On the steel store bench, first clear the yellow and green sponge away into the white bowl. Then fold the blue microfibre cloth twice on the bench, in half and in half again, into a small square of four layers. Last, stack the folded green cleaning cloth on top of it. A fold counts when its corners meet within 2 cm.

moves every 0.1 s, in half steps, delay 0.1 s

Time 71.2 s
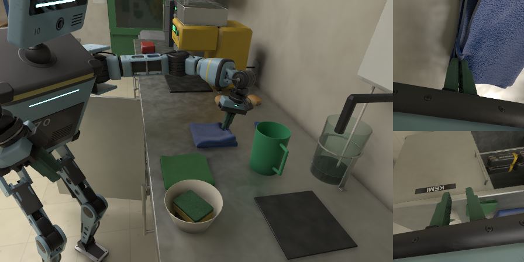C532 R425613369544588517464500593027e340585316 L538639484480598495405479478004e484587529

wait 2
L496486500501500502500
L487468498500500504500
L479456495498500505500
L472452494497500508500
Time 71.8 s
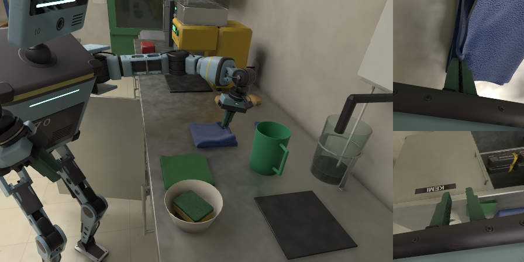C532 R425613369544588517464500593027e340585316 L537636484478597495405478477003e484586529

L467452492497502508500
L462454493497502508500
L458456493497500508500
L457458491497500508500
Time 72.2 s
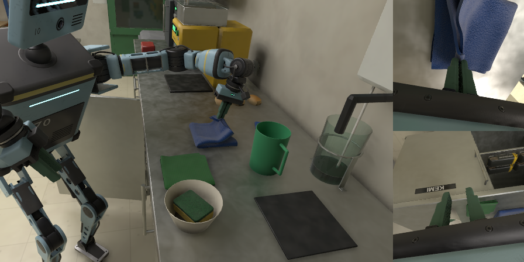C532 R425613369544588517464500593027e340585316 L530626483473596494406473478003e483583532

L457464491499500507500
L457466491
L457468491500500504500
L460472492498500505500
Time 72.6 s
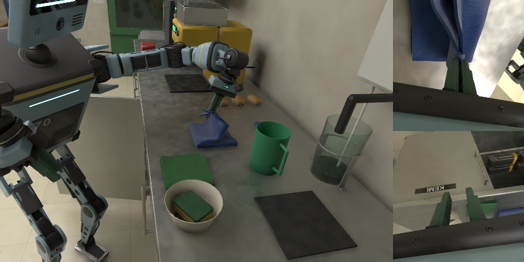C532 R425613369544588517464500593027e340585316 L521618481469595493408469478003e481581536

L475482495
hold
hold
hold
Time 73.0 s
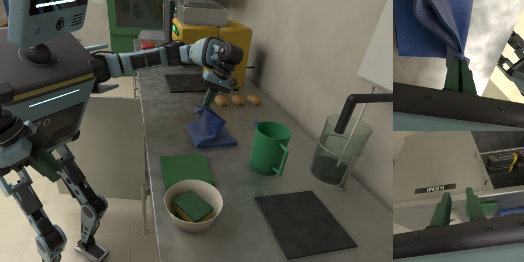C532 R425613369544588517464500593027e340585316 L515614480468594492408467478003e480580538

hold
hold
hold
hold
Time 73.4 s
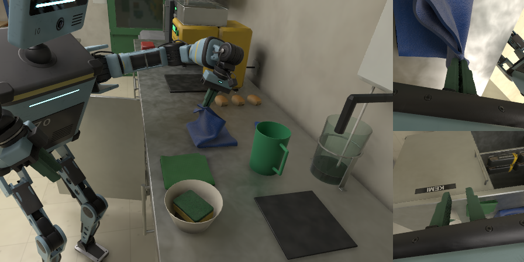C532 R425613369544588517464500593027e340585316 L515614480467594492408466478003e480580538

hold
hold
hold
L515518503
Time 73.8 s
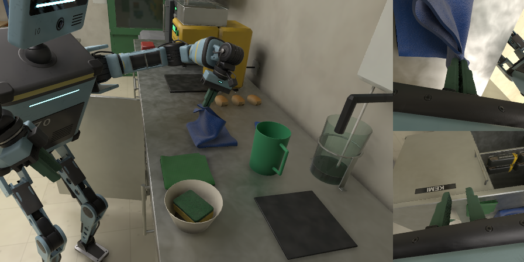C532 R425613369544588517464500593027e340585316 L515614480467594492408466478003e480580538

L531534508501500497500
L540544511502500495500
L537542510502500495500
L534540509502500495500
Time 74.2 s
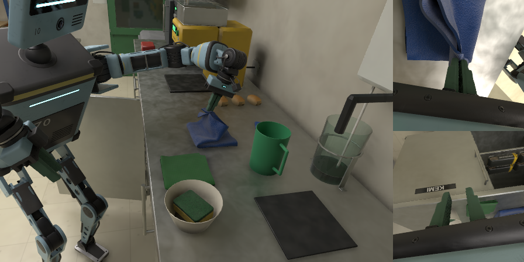C532 R425613369544588517464500593027e340585316 L520618481468595493408467478003e481582536

L534540509501500493500
L535540511501500493500e505506493
L535540511501500493500e504502491
L531536507503500492500e505506488
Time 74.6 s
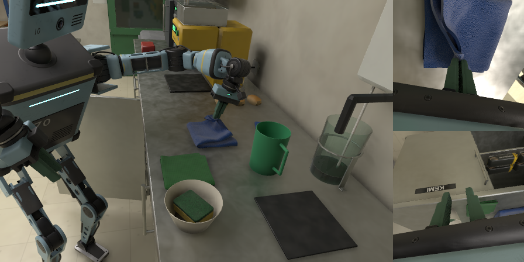C532 R425613369544588517464500593027e340585316 L528629484473596494407472478003e482585534

L525532505503500492500
L522530507503500492500
L520526508501500493500
L512516505
